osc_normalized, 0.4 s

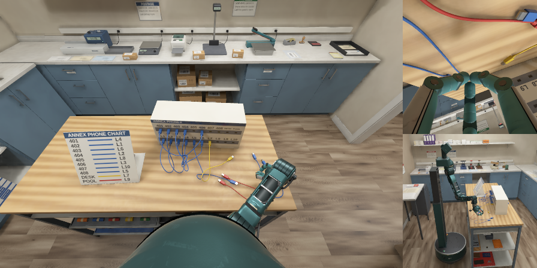R 467 -302 74, 59 15 -79, 54 65 53, 4, tips 0 -10 152, 7 4 152, -11 6 152. Base. Head 0 50. Camera 107 0 807, 64 0 -77, 0 -100 0

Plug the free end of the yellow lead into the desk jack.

[0.187, 0.153, 0.022, -0.063, 0.097, -0.369, 0.95, 0.000, 0.000, 0.000, 0.000, 0.000, 0.000, 0.000, 0.000, 0.000, 0.000, 0.000, 0.000, 0.000, 0.000]
